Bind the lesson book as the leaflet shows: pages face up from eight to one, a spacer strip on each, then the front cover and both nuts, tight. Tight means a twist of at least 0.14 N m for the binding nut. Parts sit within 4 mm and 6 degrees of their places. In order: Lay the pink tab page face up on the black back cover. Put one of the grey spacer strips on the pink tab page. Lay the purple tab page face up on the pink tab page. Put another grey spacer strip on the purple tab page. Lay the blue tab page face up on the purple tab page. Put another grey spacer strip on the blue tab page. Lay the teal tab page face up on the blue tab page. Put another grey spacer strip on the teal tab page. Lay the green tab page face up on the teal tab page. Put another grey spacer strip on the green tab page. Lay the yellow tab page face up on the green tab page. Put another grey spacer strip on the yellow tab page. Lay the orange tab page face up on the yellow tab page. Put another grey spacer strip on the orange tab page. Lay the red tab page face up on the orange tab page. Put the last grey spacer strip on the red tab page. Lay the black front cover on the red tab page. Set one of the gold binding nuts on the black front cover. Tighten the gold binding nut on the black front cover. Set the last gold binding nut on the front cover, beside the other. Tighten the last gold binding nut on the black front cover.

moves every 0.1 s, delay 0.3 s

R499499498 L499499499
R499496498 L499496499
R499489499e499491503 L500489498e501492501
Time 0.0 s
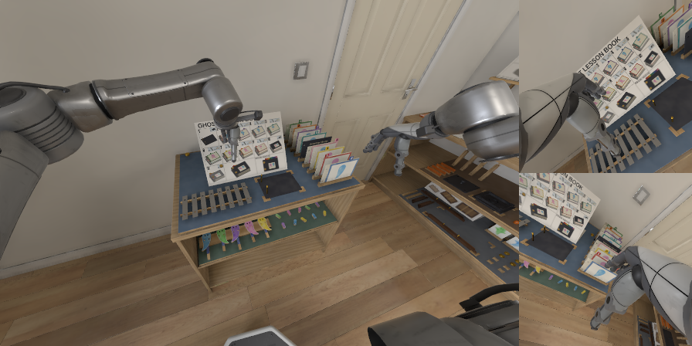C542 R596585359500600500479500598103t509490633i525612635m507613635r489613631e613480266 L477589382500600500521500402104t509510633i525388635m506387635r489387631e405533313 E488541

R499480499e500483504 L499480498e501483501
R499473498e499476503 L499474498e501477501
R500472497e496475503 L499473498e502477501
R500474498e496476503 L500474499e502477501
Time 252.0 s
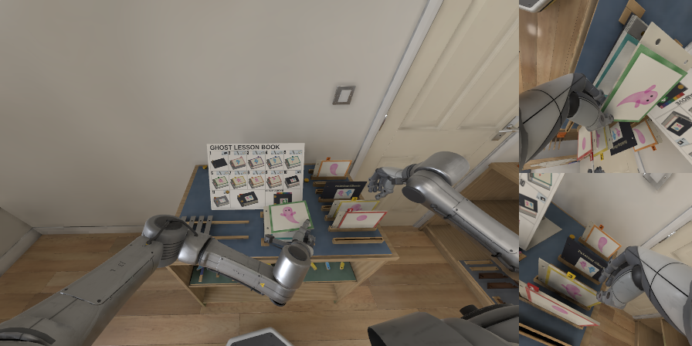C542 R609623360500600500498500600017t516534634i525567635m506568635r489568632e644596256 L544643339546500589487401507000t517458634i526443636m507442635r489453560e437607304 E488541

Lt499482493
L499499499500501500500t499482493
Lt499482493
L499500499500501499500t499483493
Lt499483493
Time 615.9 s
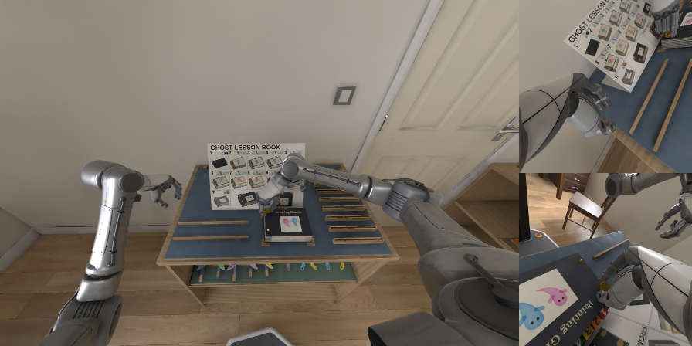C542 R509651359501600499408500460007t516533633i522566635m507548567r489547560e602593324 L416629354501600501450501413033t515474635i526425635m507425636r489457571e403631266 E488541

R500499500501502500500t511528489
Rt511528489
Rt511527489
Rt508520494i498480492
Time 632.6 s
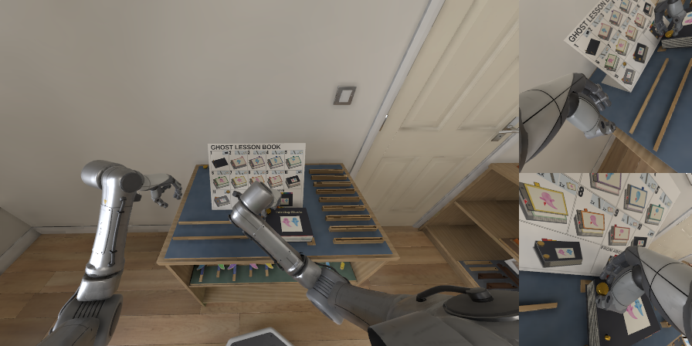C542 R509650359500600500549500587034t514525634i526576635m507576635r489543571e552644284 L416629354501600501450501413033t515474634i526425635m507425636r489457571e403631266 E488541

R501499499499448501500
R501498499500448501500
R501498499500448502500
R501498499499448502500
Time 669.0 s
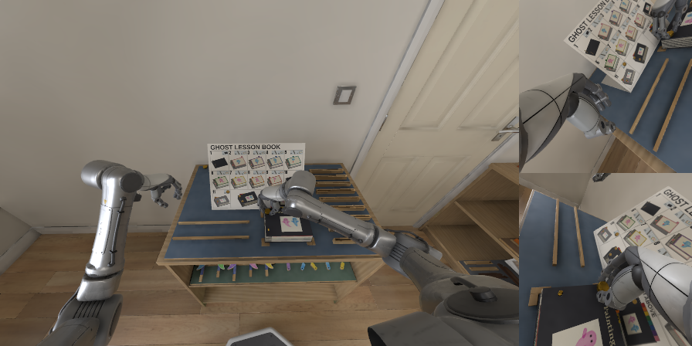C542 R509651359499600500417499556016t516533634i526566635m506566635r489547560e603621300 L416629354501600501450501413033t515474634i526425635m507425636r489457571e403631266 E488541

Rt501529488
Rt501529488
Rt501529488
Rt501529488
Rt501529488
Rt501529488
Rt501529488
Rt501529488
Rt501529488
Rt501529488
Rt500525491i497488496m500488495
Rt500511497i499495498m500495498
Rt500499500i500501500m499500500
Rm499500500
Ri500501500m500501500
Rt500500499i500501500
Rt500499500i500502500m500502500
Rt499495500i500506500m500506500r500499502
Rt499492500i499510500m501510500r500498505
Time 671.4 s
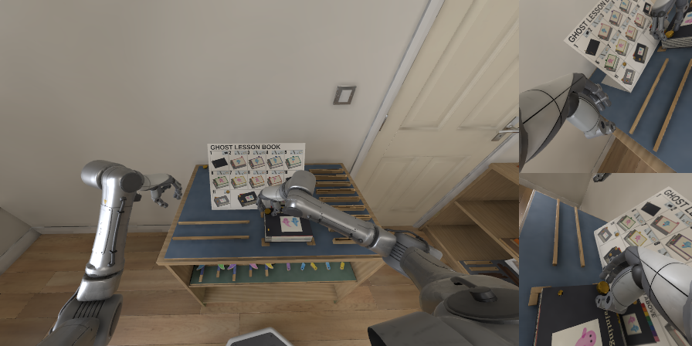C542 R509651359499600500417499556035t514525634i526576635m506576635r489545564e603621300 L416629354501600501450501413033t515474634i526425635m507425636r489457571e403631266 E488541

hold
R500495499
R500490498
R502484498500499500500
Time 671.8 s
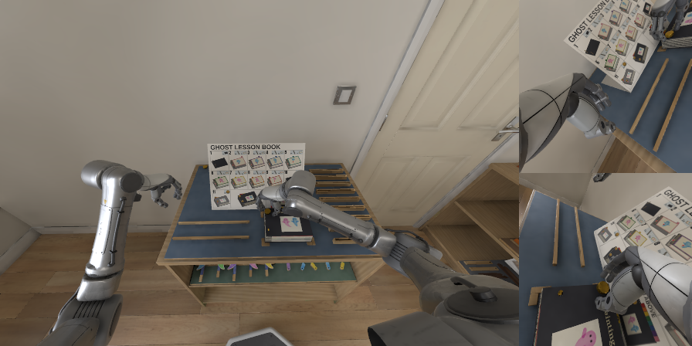C542 R509651359499600500417499556040t514522634i526579635m507579635r489544571e603621300 L416629354501600501450501413033t515474634i526425635m507425636r489457571e403631266 E488541

R505481496500498500500
R512482492500495500500
R520486485500491500500
R528488480500488500500
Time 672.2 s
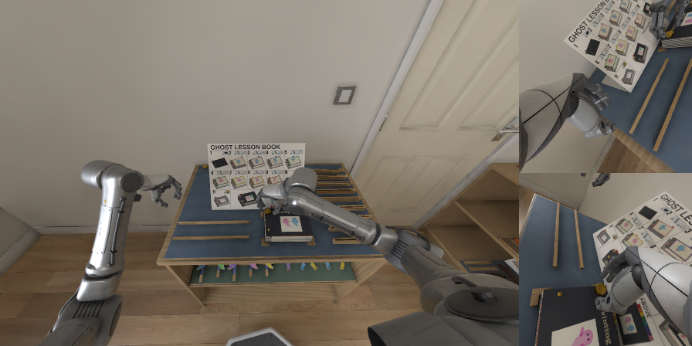C542 R510647359499600500417499555040t514522634i526579635m507579635r489544571e603620301 L416629354501600501450501413033t515474635i526425635m507425636r489457571e403631266 E488541

R533488477500486499500
R537488476499485499500
R538487476499484499500
R536487477499485500500
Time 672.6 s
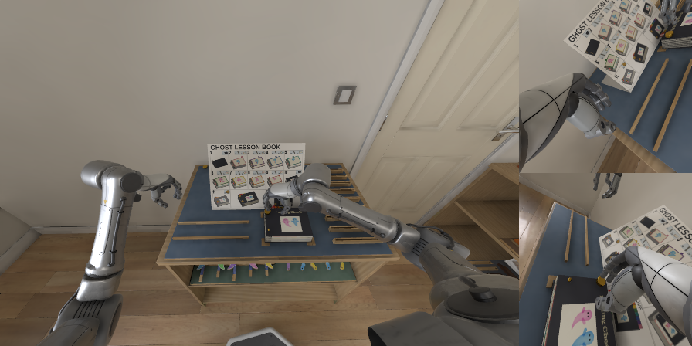C542 R517641354499600501411499546040t514522634i526579635m507579635r489544571e613613300 L416629354501600501450501413033t515474635i526425635m507425636r489457571e403631266 E488541

R533488478499486500500
R528491481499488499500
R523493484499490499500
R516494488499492500500
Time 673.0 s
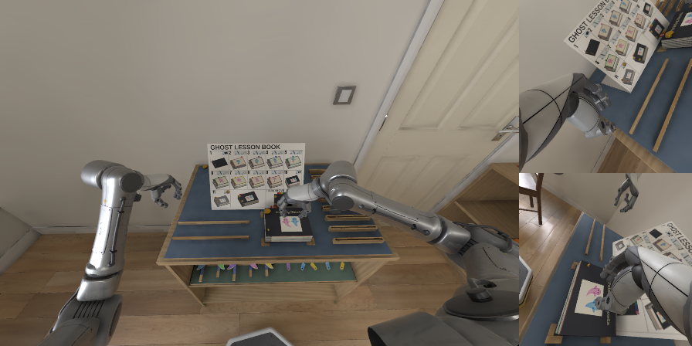C542 R531637345500600501403499526040t514522634i526579635m507579635r489544571e628600293 L416629354501600501450501413033t515474635i526425635m507425636r489457571e403631266 E488541

R512495491499495500500e507491494
R506497495
hold
hold
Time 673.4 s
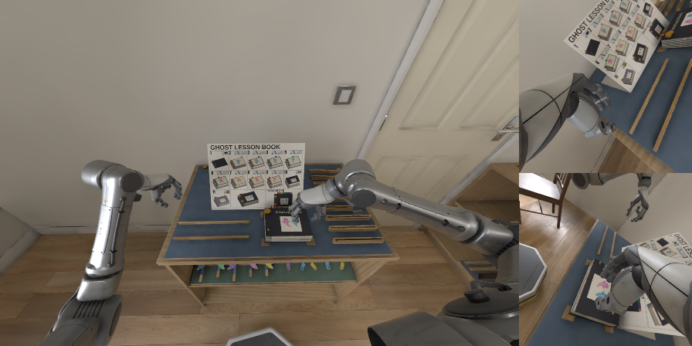C542 R542633338500600501401500511040t514522634i526579635m507579635r489544571e637590288 L416629355501600501450501413033t515474634i526425635m507425636r489457571e403631267 E488541

R500499499500499500500
hold
hold
hold
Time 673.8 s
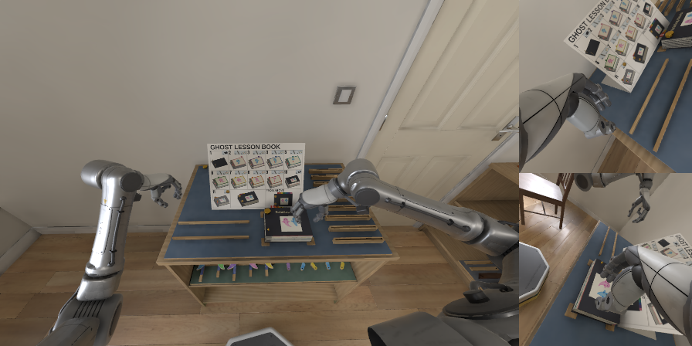C542 R543633338500600500400500510040t514522634i526579635m507579635r489544571e638589286 L416629355501600501450501413033t515474634i526425635m507425636r489457571e402631267 E488541

Lt499504501i499495502m499504497
Lt497515502i497483503m498518485
Lt496525501i495474501m499525467
Lt495527498i493473497m500519458
Lt497521496i494481496m501508465
Lm501502484
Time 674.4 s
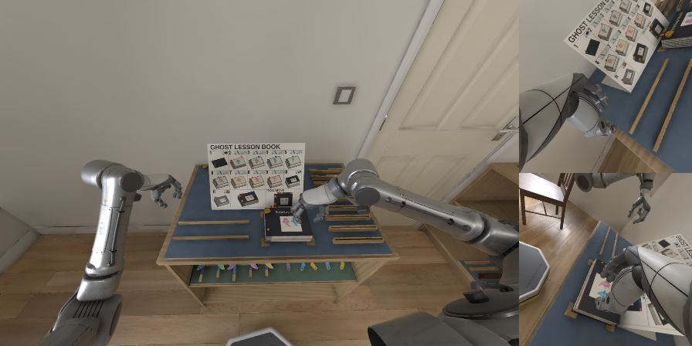C542 R543633337500600500400500509040t514522634i526579635m507579635r489544571e638588286 L416629354501600501450501413038t513480636i524417638m506433630r489457571e402631267 E488541

Lm501502493
Lm500501496
Lm500500497
hold
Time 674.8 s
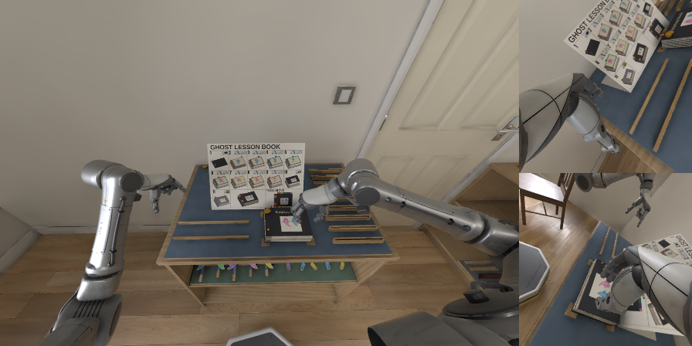C542 R543633338500600500400500509040t514522634i526579635m507579635r489544571e638588287 L416629354501600501450501413072t509508633i517388634m506452584r489457571e402631267 E488541

hold
L499498504500498500500t501494501i500506501
L498498511500496500500t501491501i499509501
L496497519500493500500t502489501i500511501
L494496525500490500500t502490500i500510500
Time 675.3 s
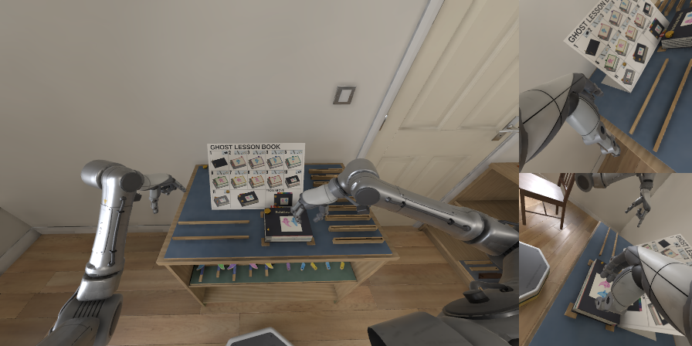C542 R543633338500600500400500509040t514522634i526579635m507579635r489544571e638588287 L416629354501600501450501413073t509510633i517388634m507453580r489457571e402631267 E488541

L494495530500488500500t502490500i500510500
L494495533501487500500t502490500i500510500
L494495532501488501500t502489500i500510500
L494495528501489501500t502489500i500510500
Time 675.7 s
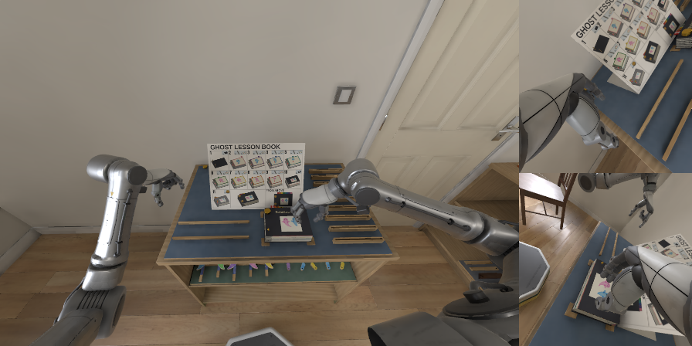C542 R543633338500600500400500509040t514522634i526579635m507579635r489544571e638588287 L415628362501600500458500409054t511497634i516401636m507453580r489457571e404629272 E488541

L495495524501491500500t501495500i500506500
L496496519501492500500t500497500i500505500m500500499
L497497514501494501500t500503500i500501500m500500499
L497498509501496501500t500500501i500503500m500500501
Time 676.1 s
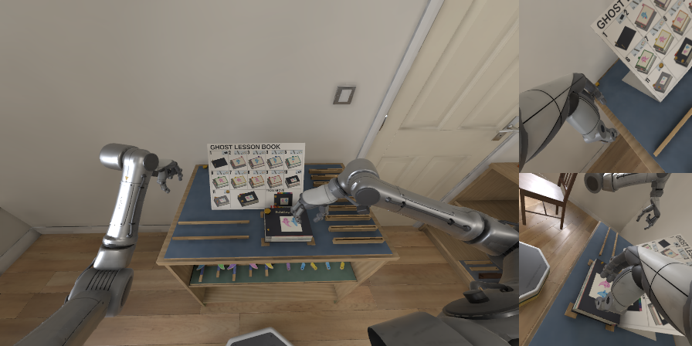C542 R543633337500600500400500509040t514522634i526579635m507579635r489544571e638588286 L413627373501600500472500404037t513486634i516413636m507453580r489457571e406624280 E488541

L498498504t501497500i500503500m500500501
hold
Lt500496499i500504499m500500499
Lt501490499i501511498m500500497r500500498
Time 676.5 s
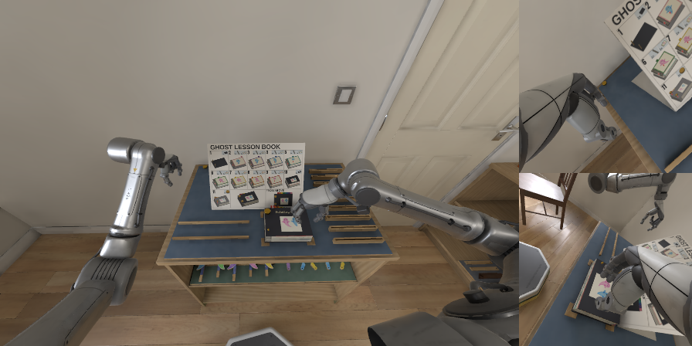C542 R543633337500600500400500509040t514522634i526579635m507579635r489544571e638588286 L412626382500600500482500402031t513483634i516418636m507453580r489457571e407621285 E488541

Lt500499500i499499500m500499500r500500501
L498500498i499496501m500500501r500500501 B500500499
L497499497500499500500 B500501498
L495499496 B500501496
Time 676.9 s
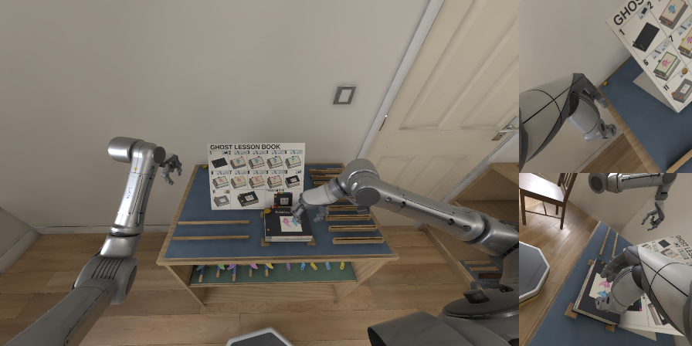C542 R543633337500600500400500509040t514522634i526579635m507579635r489544571e638588286 L412625382500600500483500402021t514477634i517425635m507453579r489456570e407620285 E488541

L493499495500498500500 B501502494
L492499493 B501502492
L491499492500498500500 B501503490
L489500491500498500500 B501503489
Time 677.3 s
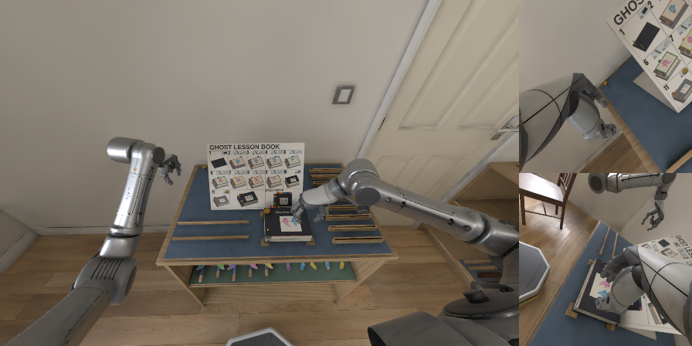C542 R543633337500600500400500509040t514522634i526579635m507579635r489544571e638588286 L411625381500600500484500401025t514478634i516421636m507453580r489456571e407621284 E488541

L488500489500497499500 B501504487
L487499488500497499500 B501504486
L486499488500497500500 B501504484
L485499487500497500500 B501504482
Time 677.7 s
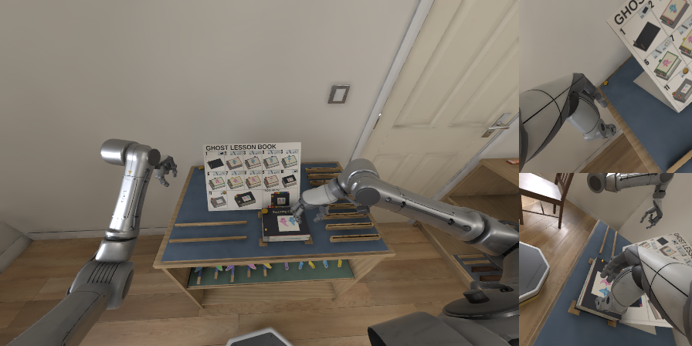C542 R543633337500600500400500509040t514522634i526579635m507579635r489544571e638588286 L407625379500600500486500401025t514478634i516421636m507453580r489456571e405622282 E488541

L484500485500496500500 B502505481
L483499484500496500500 B502506480
L482500483500496500500e497505491 B502506479
L481500482500495500500 B502506478
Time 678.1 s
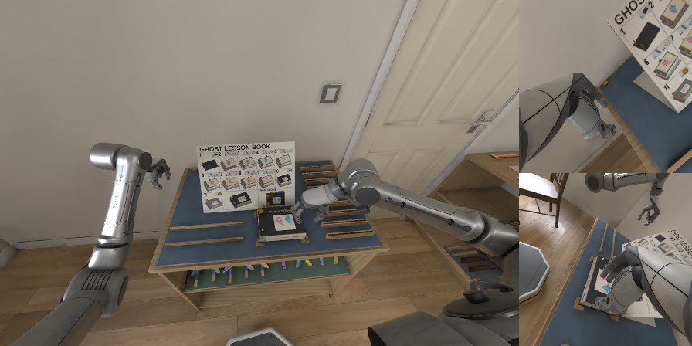C542 R543633337500600500400500509040t514522634i526579635m507579635r489544571e639588285 L403625375501600501490501400025t514478634i516421636m507453580r489456571e404623280 E488541

L482499481500495500500 B502506477
L482499480499495500500 B502507476
L481499479499496500500 B502507475
L480499478500495500500 B502507475
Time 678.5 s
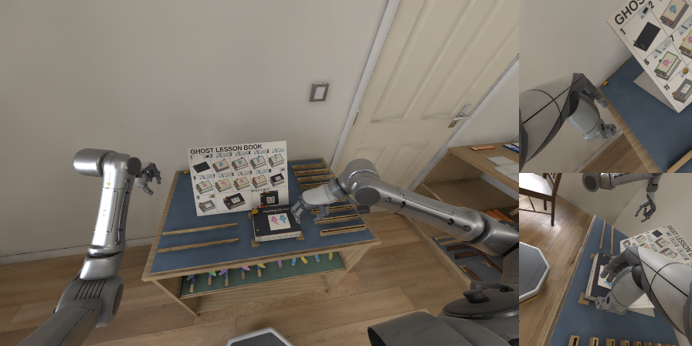C542 R543633337500600500400500509040t514522634i526579635m507579635r489544571e639588286 L395625368501600501497501400025t514478634i516421636m507453580r489456571e402626274 E488541

L481499478500495500500 B502507475
L482500477500495500500 B502507474
L482500477500495500500 B502507474
L482500477499495500500 B502507474
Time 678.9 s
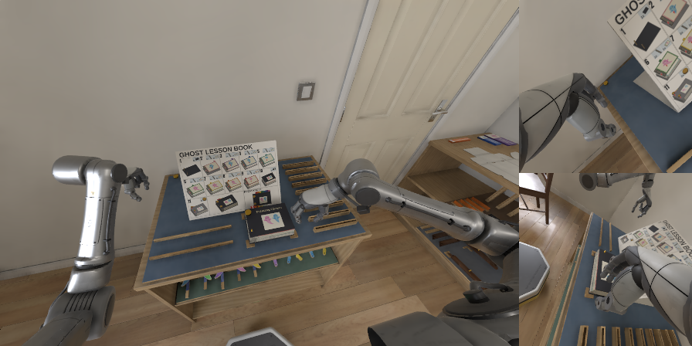C542 R543633337500600500400500509040t514522634i526579635m507579635r489544571e639588285 L388625361501600501503501400025t514478634i516421636m507453580r489456571e399628269 E488541

L483499476499495500500 B503507474
L483499476500495500500 B503507474
L484499477500495500500 B502507475
L484500477499495500500 B502507475
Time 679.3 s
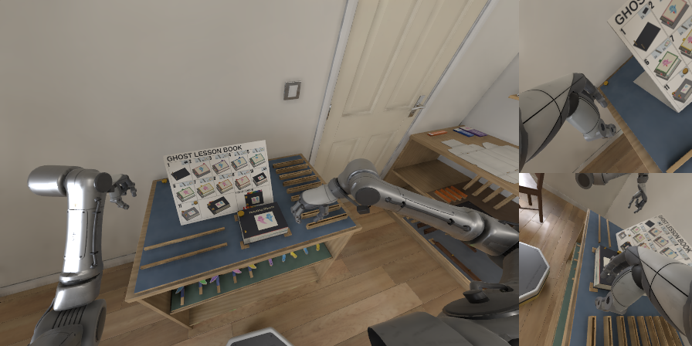C542 R543633337500600500400500509040t514522634i526579635m507579635r489544571e639588285 L381625352501600501510501401025t514478634i516421636m507453580r489456571e396630263 E488541

L486499476499495500500 B502506476
L486499477500495500500 B502506476
L487499478500495500500 B502506478
L488499478500496500500 B502506478
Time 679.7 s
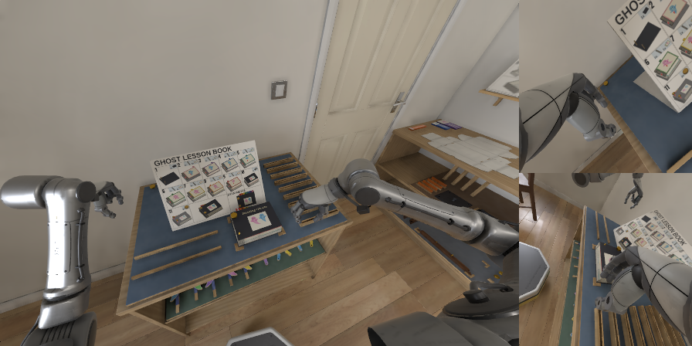C542 R543633338500600500400500509040t514522634i526579635m507579635r489544571e638588286 L374625342501600501518501402025t514478634i516421636m507453580r489456571e394632255 E488541

L489500479500496500500 B502506479
L490500480500496500500 B501506480
L491499482499496500500 B501505482
L492499483499497500500 B501504484
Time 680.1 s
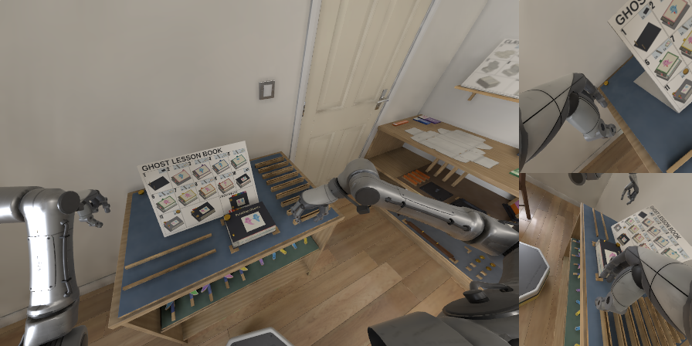C542 R543633338500600500400500509040t514522634i526579635m507579635r489544571e639588286 L369625334500600501524501403025t514478634i516421636m507453580r489456571e393634250 E488541

L493499484500497500500 B502504485
L494500486500497500500 B501504486
L494500487 B501504487
L495499488500498500500 B501503489
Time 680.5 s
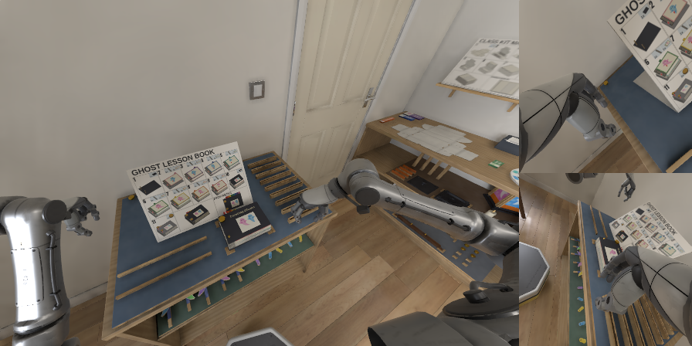C542 R543633338500600500400500509040t514522634i526579635m507579635r489544571e639589287 L365625326501600501530501405025t514478634i516421636m507453580r489456571e392635244 E488541

L496499490500498500500 B501502491
L497500493 B501502493
L498499494 B500502495
L498499495500499500500 B500501497
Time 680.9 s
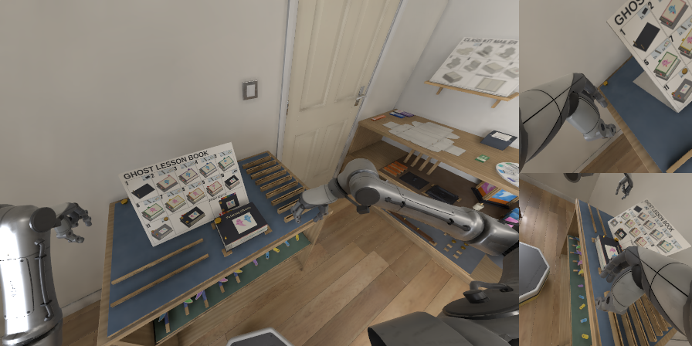C542 R543633338500600500400500509040t514522634i526579635m507579635r489544571e638589287 L362625320500600501533501406025t514478634i516421636m507453580r489456571e392636241 E488541

hold
hold
hold
hold
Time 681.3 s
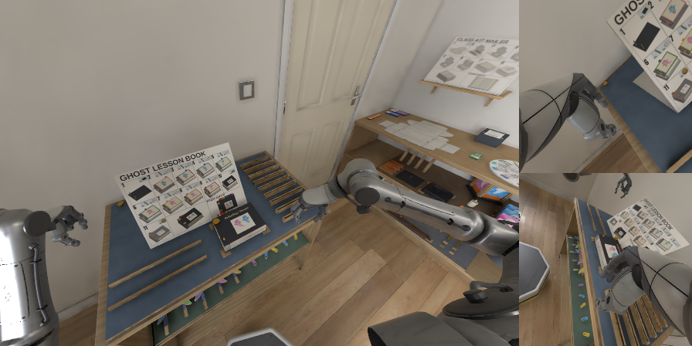C542 R543633338500600500400500509040t514522634i526579635m507579635r489544571e638588286 L361625318501600501534501406025t514478634i516421636m507453580r489456571e392636239 E488541

hold
E501500
E514500
E541500
E574500
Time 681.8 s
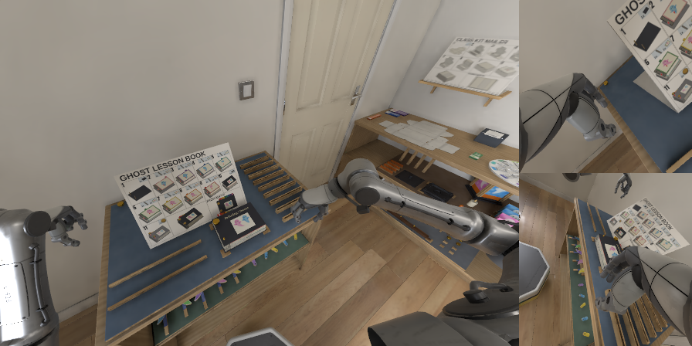C542 R543633338500600500400500509040t514522634i526579635m507579635r489544571e638589287 L361625318501600501535501406025t514478634i516421636m507453580r489456571e392636239 E488541

E597500
E601500
E582500
hold
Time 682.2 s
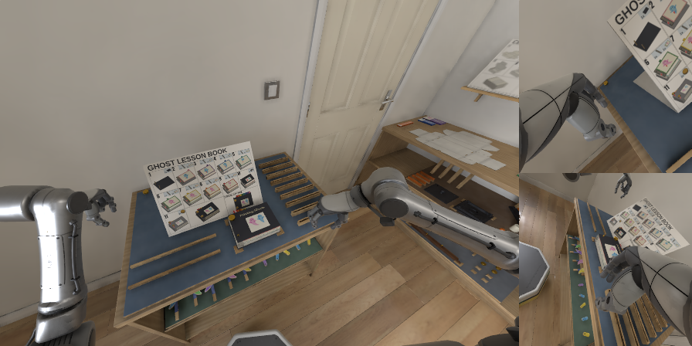C542 R561633329500600500403500526040t514522634i526579635m507579635r489544571e646589262 L379625341501600501518501402025t514478634i516421636m507453580r489456571e395636258 E498541

hold
hold
hold
hold
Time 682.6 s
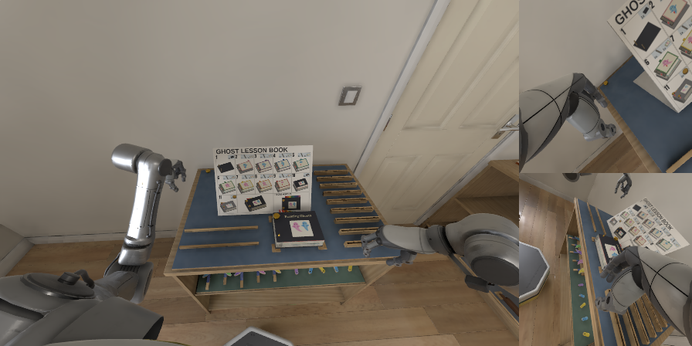C542 R590633304500600500417500556040t514522634i526579635m507579635r489544571e649589213 L421625374501600500486501401025t514478634i516421636m507453580r489456571e410636290 E517541

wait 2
L500502505
L500504512
L500507521
L500510528
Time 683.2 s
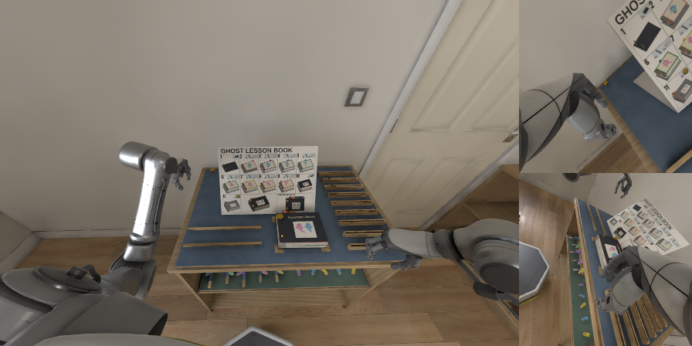C542 R591633302500600500418500557040t514522634i526579635m507579635r489544571e649589211 L423625375501600500484501401025t514478634i516421636m507453580r489456571e411636291 E518541

L501514536500499500500
L501516542
L501517546501499500500
L501518548
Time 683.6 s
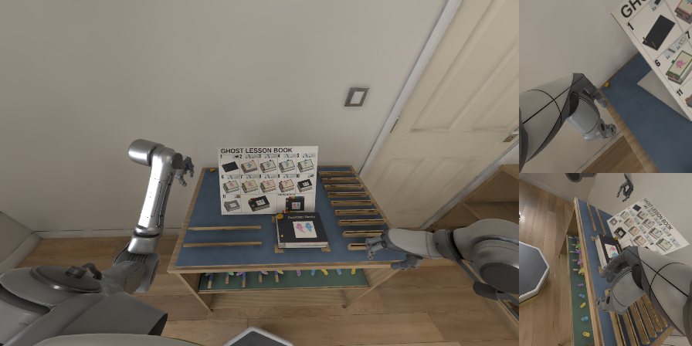C542 R591633302500600500418500557040t514522634i526579635m507579635r489544571e649589211 L424629385501600500484500401025t514478634i516421636m507453580r489456571e412635295 E518541

L502518548502499500500
L502518547
L502518546502498501500
L502517543
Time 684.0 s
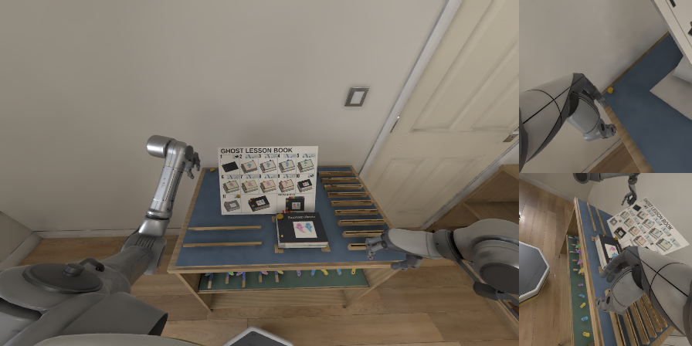C542 R591633302500600500418500557040t514522634i526579635m507579635r489544571e649589211 L424637404501600499485499401025t514478634i516421636m507453580r489456571e415630305 E518541

L505517538502497500500
L508516534502496500500
L510516527501495500500
L510514523501494501500
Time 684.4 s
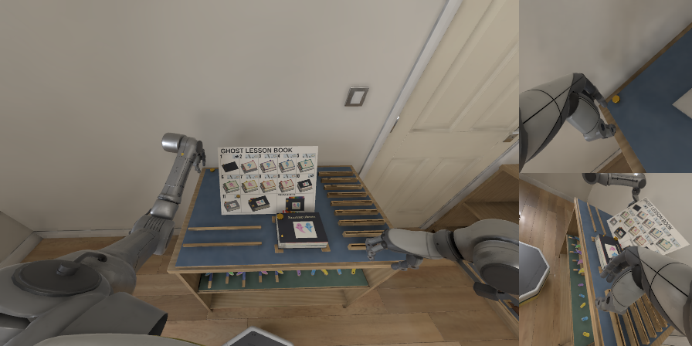C542 R591633302500600500418500557040t514522634i526579635m507579635r489544571e649588210 L425644423501600499487499401025t514478634i516421636m507453580r489456571e419623316 E518541

L509513517502494501500
L508511514502495501500
L506508509501496500500
L505505507
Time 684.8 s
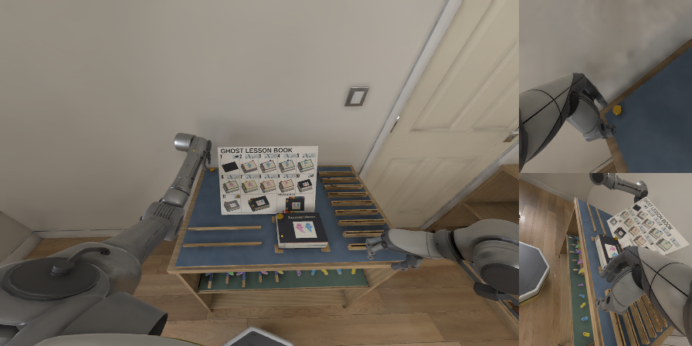C542 R591633302500600500418500557040t514522634i526579635m507579635r489544571e649588210 L429651434501600499494499400025t514478634i516421636m507453580r489456571e426617324 E518541

L503503503501499500500
hold
hold
hold
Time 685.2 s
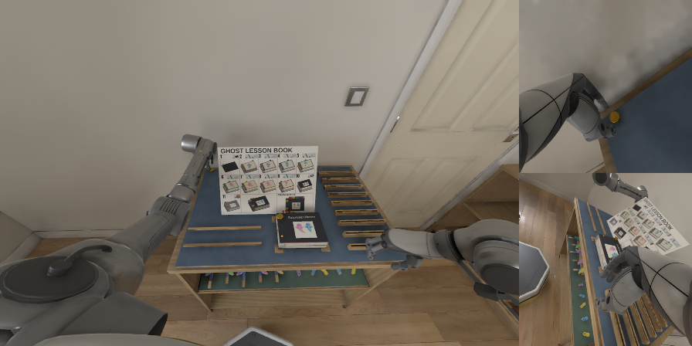C542 R591633302500600500418500557040t514522634i526579635m507579635r489544571e649588210 L431654438501600500499500400025t514478634i516421636m507453580r489456571e430614327 E518541

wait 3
L500499499
hold
hold
L500500499
L500503499
L500505499
L500506499
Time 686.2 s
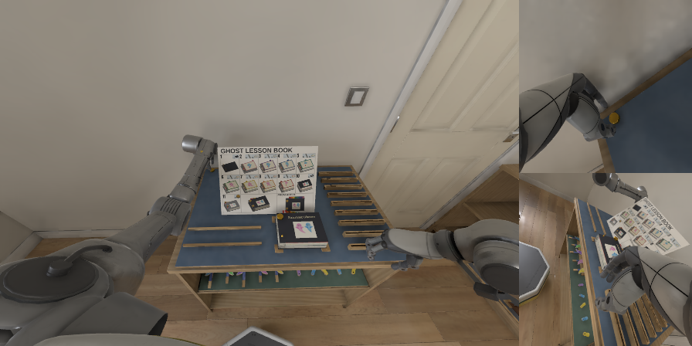C542 R591633302500600500418500557040t514522634i526579635m507579635r489544571e649588210 L432655438501600501499501400025t514478634i516421636m507453580r489456571e430614327 E518541

L499505499
L499505499
L499505499
L500505499
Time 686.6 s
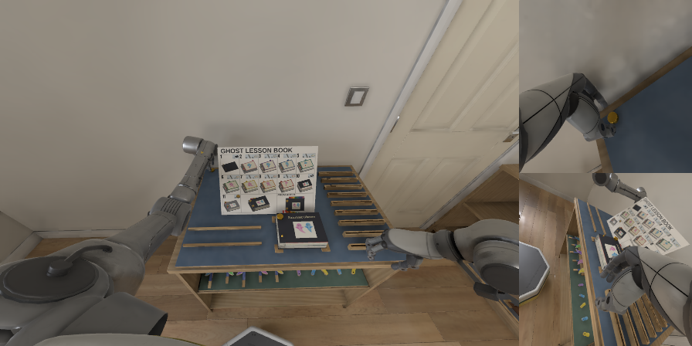C542 R591633302500600500418500557040t514522634i526579635m507579635r489544571e649588210 L432657439501600500499500400025t514478634i516421636m507453580r489456571e431615327 E518541

L500505499
L500505499
L500505499
L499504499
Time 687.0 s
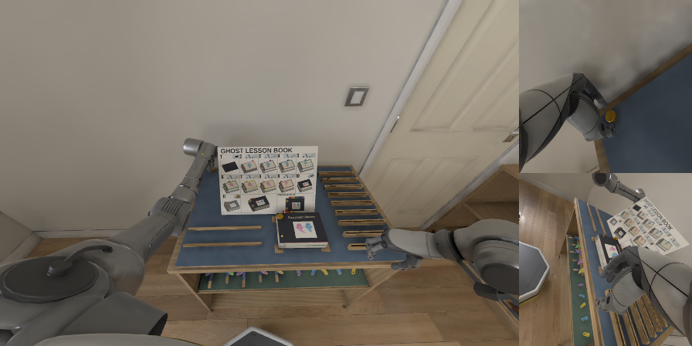C542 R591633302500600500418500557040t514522634i526579635m507579635r489544571e649588210 L432659439501600500499500400025t514478634i516421636m507453580r489456571e431615327 E518541

L499503499
L499502498
hold
hold
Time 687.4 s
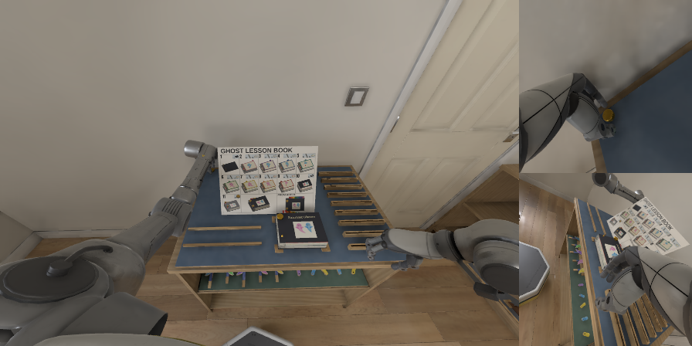C542 R591633302500600500418500557040t514522634i526579635m507579635r489544571e649588210 L432661439501600500499500400025t514478634i516421636m507453580r489456571e431615327 E518541

hold
Lt500497501i500504500
Lt501495501i500506500
Lt501495500i500506500
Lt501494500i500506500
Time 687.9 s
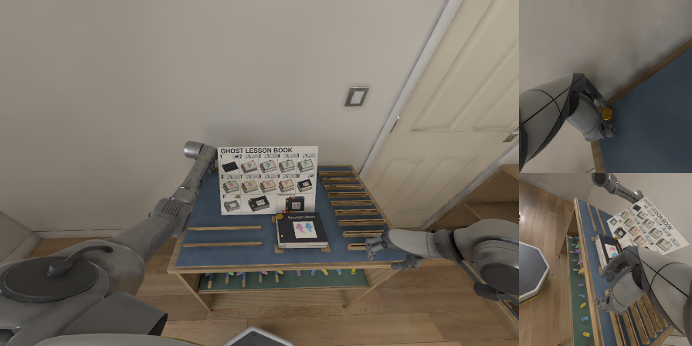C542 R591633302500600500418500557040t514522634i526579635m507579635r489544571e649588210 L432662438501600501499501400025t514478634i516421636m507453580r489456571e431616326 E518541

Lt501494500i500506500
Li501507500
Lt501495500
Lt500496498i500506498
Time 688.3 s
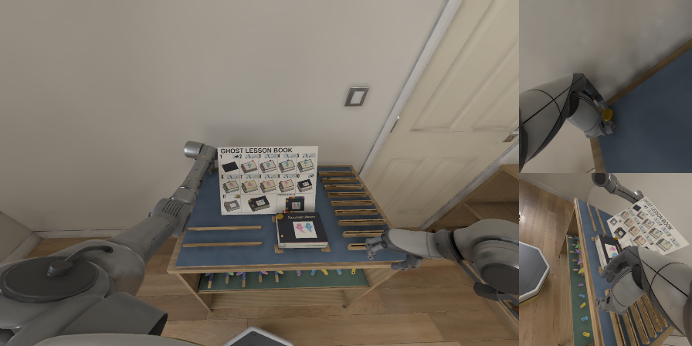C542 R591633302500600500418500557040t514522634i526579635m507579635r489544571e649588210 L432662438501600501499501400016t515472634i516427636m507453580r489456571e431616326 E518541

Lt501490497i501511496m500500497r500500497
Lt501485495i502516494
Lt501484496i502514496m500500496r500500497
L500499499t501484496m500500497r500500497
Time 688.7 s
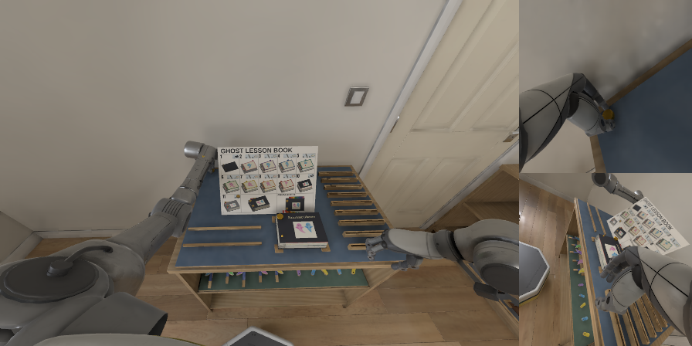C542 R591633302500600500418500557040t514522634i526579635m507579635r489544571e649588210 L432662438501600501499501400011t515470634i516431636m507453580r489456571e431615326 E518541

Lt501485496m500500497r500500497
Lt501487496i502512496m500500497r500500497
Lt500492498i501508498m500500497r500499497
L499497499t500494498i501506498m500500497r500499497
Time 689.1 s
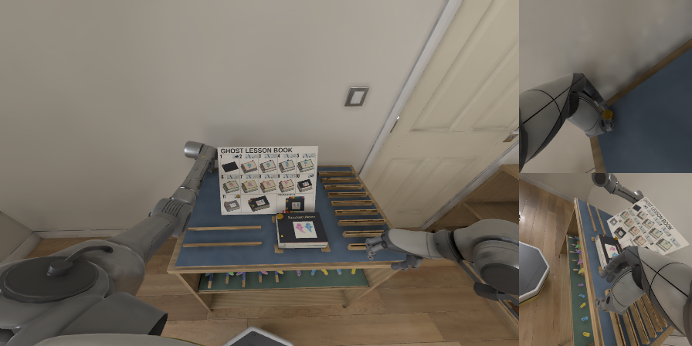C542 R591633302500600500418500557040t514522634i526579635m507579635r489544571e649588210 L432662438501600500499500400010t515468634i516432636m507453576r489456567e431616326 E518541

L499494499t500494498m500500497
L498490499m500499498r500499499
L497485499t501493499
L495482495500501500500
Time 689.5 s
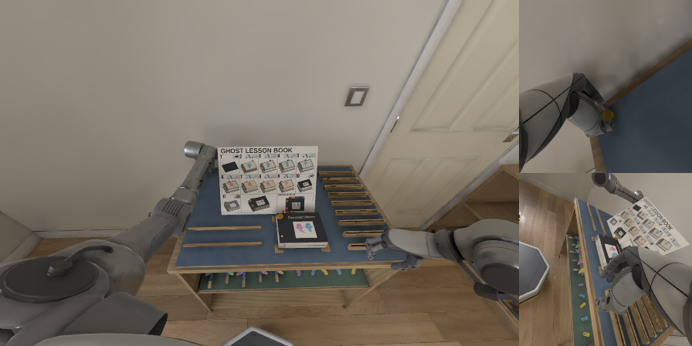C542 R591633302500600500418500557040t514522634i526579635m507579635r489544571e649588210 L431662438501600500499500400011t515469634i516432635m507453572r489455563e431615326 E518541

L493483487500502500500
L491486478500504500500t501492498i501507498
L489486472500506500500t501491498i501509498
L488486467499508500500t501489497i501510497m500500499r500499499
